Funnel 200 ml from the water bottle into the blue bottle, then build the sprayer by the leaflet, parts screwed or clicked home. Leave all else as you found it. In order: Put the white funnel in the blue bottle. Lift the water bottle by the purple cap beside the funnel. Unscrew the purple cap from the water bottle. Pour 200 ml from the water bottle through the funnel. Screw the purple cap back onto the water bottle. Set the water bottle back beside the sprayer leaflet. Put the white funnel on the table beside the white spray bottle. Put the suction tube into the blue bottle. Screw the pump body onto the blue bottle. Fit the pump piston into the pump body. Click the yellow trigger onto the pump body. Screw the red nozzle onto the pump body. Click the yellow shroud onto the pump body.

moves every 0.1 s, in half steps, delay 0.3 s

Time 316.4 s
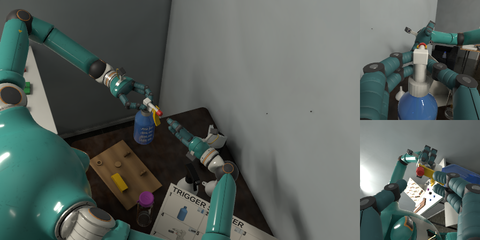C554 R532804462428500569529591531040t500471645i512528646m488528647e556809349 L510807483576491436435499424013t500515645i512485646m488486646e399780537

R504514462502482467500e502496500 L520518506
R510528428503462434500e503494505 L542538513
R519530422497450427500e509476521 L553546516
R521524430491444428500 L554542518
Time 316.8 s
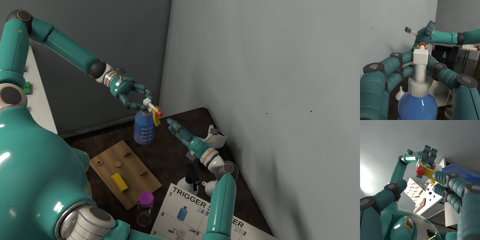C554 R532804461426502568531589532040t500471645i512528646m488528647e556808349 L510808484576491436435499424013t500515645i512485646m488486646e401781537

R522518437486440431500 L552542519
R524518443481438435500e517426558 L551546517500500500500
R527520449477434438500e513426563 L554552518
R528524452474430442500e506420562 L554562518500500498500
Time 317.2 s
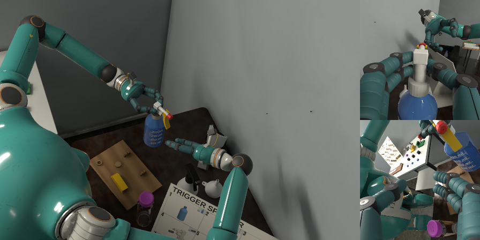C554 R535811444419546536559565548040t500471645i512528646m488528647e559799355 L521818487576491435435499424013t500515645i512485646m488486646e413789536

R527532459469430448500e500416564 L554572520
R529536465468430452500e496420561 L552576521
R524534472474440461500e493436549 L543578517
R519526477481456470500e492454535 L531570511
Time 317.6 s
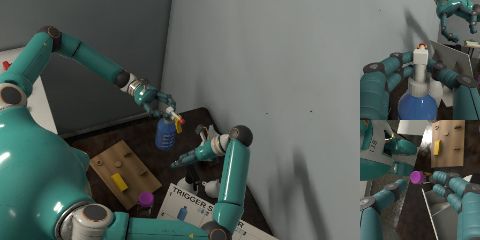C554 R541817431442581488555550567040t500471645i512528646m488528647e561782368 L533830491575490435435500424013t500515645i512485646m488486646e427799532

R511510485490476482500e494474518 L517538504
Re497492507
hold
R498502500500500500500
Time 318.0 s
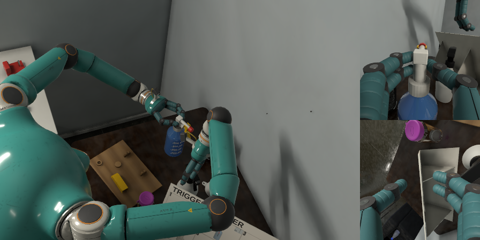C554 R547824425476586456539550577040t500471645i512528646m488528647e559772376 L542846494575490435434500424013t500515645i512485646m488486646e437809526

hold
hold
hold
hold
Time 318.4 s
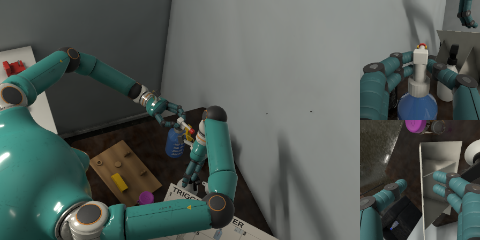C554 R547824424477586455539550577040t500471645i512528646m488528647e559772376 L542847494576490435435500424013t500515645i512485646m488486646e437809526

hold
hold
L500504502
L502508501
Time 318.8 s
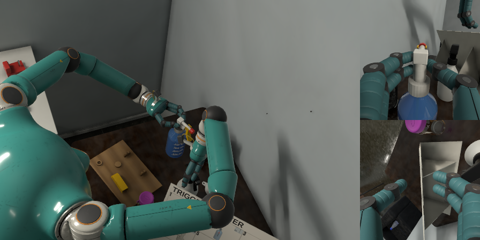C554 R547824424477586455539550577040t500471645i512528646m488528647e559772376 L542847494576490435435500424013t500515645i512485646m488486646e437809526

L500512502
L500510500
L500510500
L500510502500498500500
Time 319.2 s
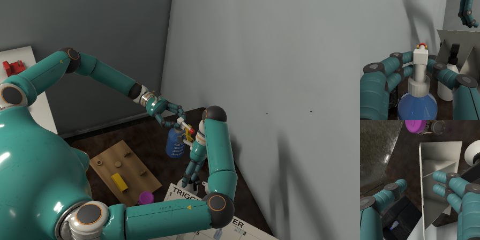C554 R547824424477586455539550577040t500471645i512528646m488528647e559772376 L542848494576490435435500424013t500515645i512485646m488486646e438810525

hold
L500502500t500478489i500520491m500517493
Lt500492497i500507498m500506498
Lt500501500i500499500m500499500
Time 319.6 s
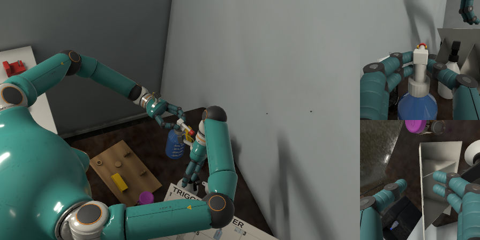C554 R547824424477586455539550577040t500471645i512528646m488528647e559772376 L542850495576490436435500424013t500515645i512485646m488486646e438812525

Lt500502500i500498500m500498500
Lt500503500i500497500m500497500
Lt500503500i500496500m500496500
Lt500512500i500489500m500488500
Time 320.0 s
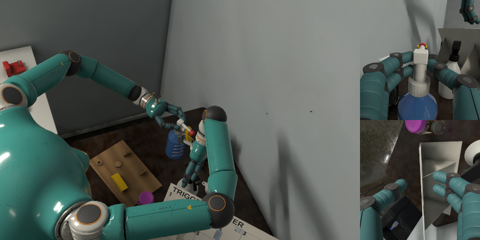C554 R547824424477586455539550577040t500471645i512528646m488528647e559772376 L542850495576490436436500424016t500517645i512484647m488485647e438812525

Li500489500
Li500492500m500492500
Lm500496500
L497500503i500498500m500497500
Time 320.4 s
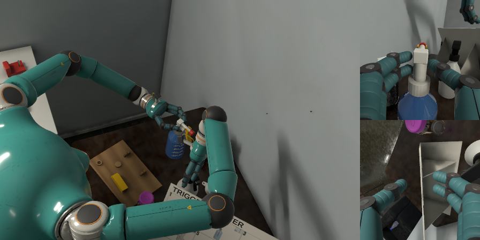C554 R547824424477586455539550577040t500471645i512528646m488528647e559772376 L542850495576490436436500424032t500525646i512476647m488477647e438812525

L478504520
L455506537t500501500i500499500
L444508544
L449506538
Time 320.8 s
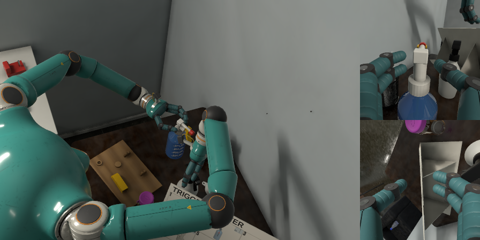C554 R547824424477586455539550577040t500471645i512528646m488528647e559772376 L541850495576490436435500424043t500531645i512471647m488471647e437812525

L471504523
L492500508
hold
L500500500
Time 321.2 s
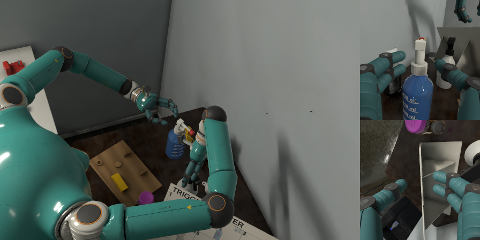C554 R547824424477586455539550577040t500471645i512528646m488528647e559772376 L531852504576490436436500423044t500531645i512470647m488470647e429811529

R500504500t500504500i500497500m500496500
R496522491t500504499i500498500m500497499e501492494
R491540479t500503500i500498500m500497500e501484485
R491544478i500500501m500499500e500486484
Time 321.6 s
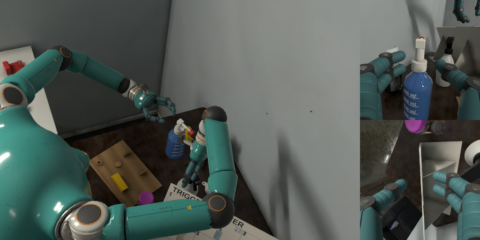C554 R547824424477586455539550577040t500471645i512527646m488528647e559772376 L530852504576490436435500424044t500531645i512470647m488470647e429811528

R493538479500500500500t500504499i500497499m500497499e499488488
R492534481t500503500i500497500m500497500e500496492
R492530485t500503500m500498500
R496518491t500507498i500494499m500494499
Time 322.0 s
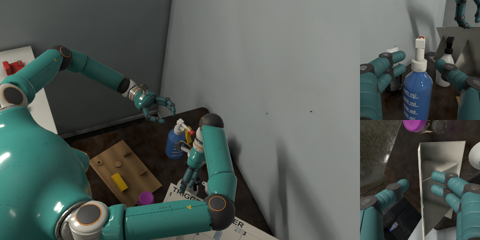C554 R545832420477586455539550577033t500475645i512526647m488525646e559769373 L530852504576490436436500424044t500531645i512470647m488470647e429811529

Rt500501500i500499500m500499500
Rt500505499i500496499m500496499
Rt500501502i500498501m500498501
Rt500502501i500497501m500497501
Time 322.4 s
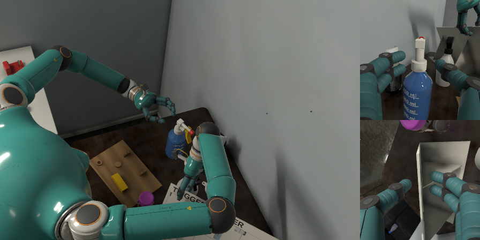C554 R544837418477586455539551577023t500481644i512521646m488520646e559770371 L530852504576490436436500424044t500531645i512470647m488470647e429811529

Rt500503501i500497501m500497501
Rt500504500i500495500m500496500
Rt500505500i500495500m500495500
Rt500505500i500495500m500495500
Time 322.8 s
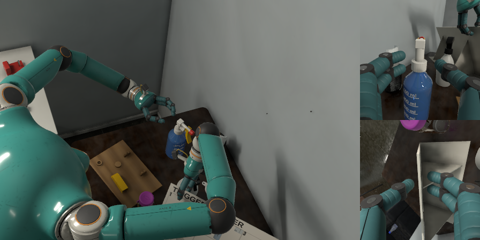C554 R544837418477586455539550577019t500483645i512518647m488518646e559770371 L530852504576490436436500424044t500531645i512470647m488470647e429811529

Rt500505500i500495500m500495500
Rt500505500i500495500m500495500
Rt500505500i500495500m500495500
Rt500500501i500495500m500495500
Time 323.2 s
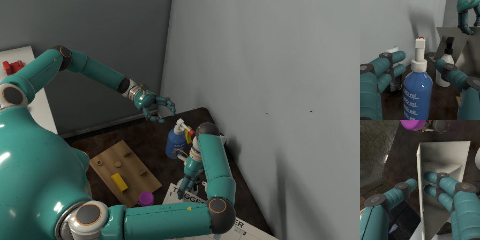C554 R544837418477586455539550577007t500489645i512513647m488513647e559770371 L530852504576490436436500424044t500531645i512470647m488470647e429811529

Rt500501500i500497500m500499500
Rt500507497i500496498m500496498
Rt500513494i500492496m500492496
Rt500516491i500489494m500489494
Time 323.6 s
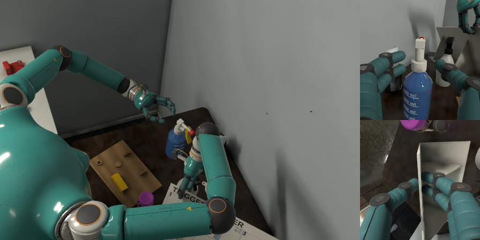C554 R544837418477586455539550577001t500491646i512509647m488508647e559770371 L530852504576490436436500424044t500531645i512470647m488470647e429811529

Rt500515492m500489495
R500500498t500515492i500488495
R499500494500498500500
R499500488500496500500
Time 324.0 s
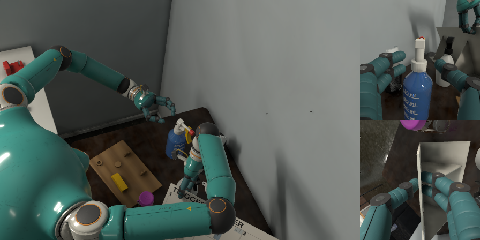C554 R544837418477586455539550577000t500493645i512508646m488508646e559770371 L530852504576490436436500424044t500531645i512470647m488470647e429811529

R500498482500496500500
R499498478500494500500
R498500474500494500500
R496500472500494500500
